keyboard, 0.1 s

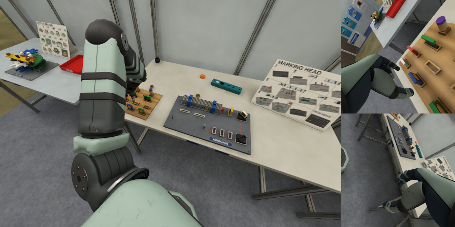R 544 470 -182, 0 100 0, -26 0 97, 51, tips 12 8 104, 20 71 105, 5 71 105, -8 34 56. L -256 537 536, 2 100 0, 91 -2 -40, 35, tips 12 -7 105, 12 -72 106, 5 -36 62, -8 -34 55. Base. Head 40 52. Camera 653, 0 79 62, 100 0 0

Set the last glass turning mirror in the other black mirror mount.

L> x1 B -6 4 1.4
